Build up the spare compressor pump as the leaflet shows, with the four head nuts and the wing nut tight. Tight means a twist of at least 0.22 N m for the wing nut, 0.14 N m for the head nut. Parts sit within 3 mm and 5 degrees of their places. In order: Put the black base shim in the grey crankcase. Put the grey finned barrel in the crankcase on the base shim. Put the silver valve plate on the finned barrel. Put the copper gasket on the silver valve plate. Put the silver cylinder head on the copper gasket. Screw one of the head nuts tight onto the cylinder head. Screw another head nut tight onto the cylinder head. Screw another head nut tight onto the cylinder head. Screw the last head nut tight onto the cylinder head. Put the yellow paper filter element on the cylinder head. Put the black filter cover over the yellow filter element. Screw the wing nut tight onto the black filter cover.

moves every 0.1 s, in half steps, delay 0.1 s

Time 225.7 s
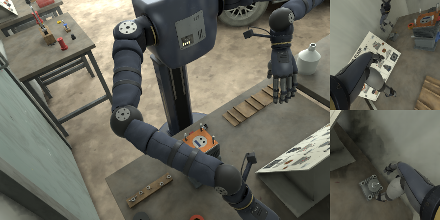C548 R538696303500600500578500437075t515502625i523592626m507592625r490540567l479539560e452635361 L571665407500600500506500600096t515514622i521391623m504391624r487391621l472393600e629620489

R501526497500510500500
R501532497500514500500
R501538497500516500500
R501538497500512500500
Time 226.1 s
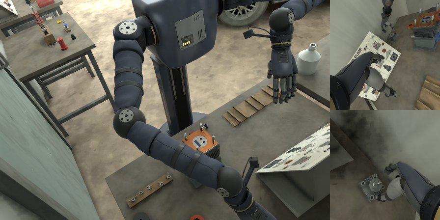C548 R538701303500600500573500431075t515502625i523592626m507592625r490540567l479539560e454638361 L571665407500600500506500600096t515514622i521391623m504391624r487391621l472393600e629620489

R499538498500508500500
R496538498
R497538499500504500500e508510504
R498532501
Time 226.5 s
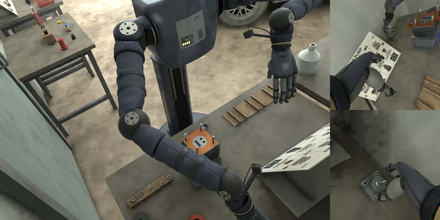C548 R538710302500600501568501427075t515502625i523592626m507592625r490540567l479539560e456642362 L571665407500600500506500600096t515514622i521391623m504391624r487391621l472393600e629620489

R500524500
R500520500500502500500
R502512499
R502506499
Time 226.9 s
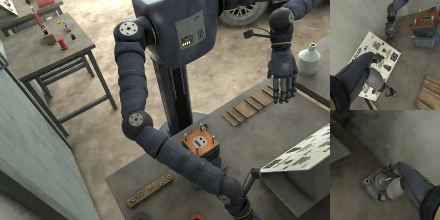C548 R538716302500600501567501425075t515502625i523592626m507592625r490540567l479539560e458644363 L571665407500600500506500600096t515514622i521391623m504391624r487391621l472393600e629620489

hold
hold
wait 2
Rt500503500i500496500m500495500
hold
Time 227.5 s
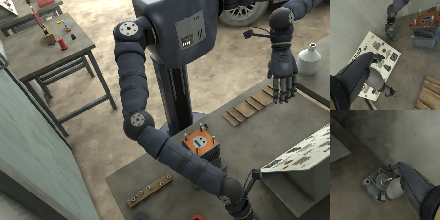C548 R538716302500600501566501425075t515502625i523592626m507592625r490540567l479539560e459644363 L571665407500600500506500600096t515514622i521391623m504391624r487391621l472393600e629620489

Rt500503500m500495500
Rt500503500i500496500m500495500
Rt500503500m500495500
Rt500503500i500496500m500495500
